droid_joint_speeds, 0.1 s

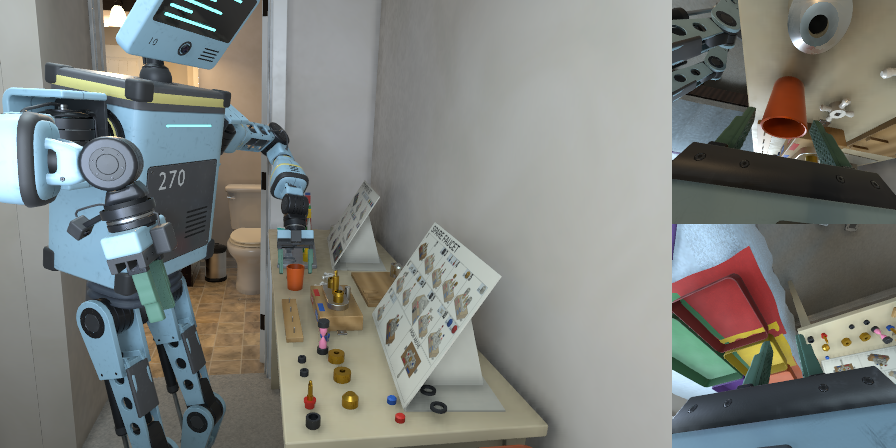R joints 97 93 -91 126 -95 74 -166, 345 -424 1046, 24 9 -97, -34 94 0, 33. L joints 62 89 -103 129 67 -26 -21, 244 315 860, 23 -45 -87, 89 45 0, 76. Torso joints 516. Base. Camera 761 -937 1317, -29 93 -22, 95 31 4

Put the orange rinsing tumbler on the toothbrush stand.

[0.00, 0.00, 0.00, 0.00, 0.00, 0.00, 0.00, 0.70, 0.00, 0.00, 0.00, 0.00, 0.00, 0.00, 0.00, 0.67, 0.000, 0.000, 0.000, 0.00]
